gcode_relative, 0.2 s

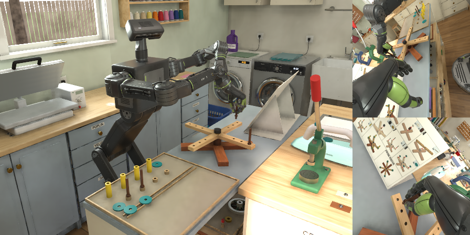R 522 107 146, 0 -1 -100, 84 54 -1, 2, tips 16 38 124, 24 56 125, 6 53 125, -10 42 60, -22 41 55. L 317 291 205, -1 0 -100, -46 89 0, 72, tips 15 -3 124, 21 -90 125, 4 -90 126, -12 -91 121, -28 -93 108. Base. Camera 1088 -1209 663, -54 76 -36, 82 57 -2

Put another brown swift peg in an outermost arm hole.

T1 G91 G1 X1.6 Y11.0 Z-13.5 A0.0 B0.0 C0.0 S0.0
T2 G91 G1 X0.0 Y0.0 Z0.0 A0.0 B0.0 C0.0 S71.9
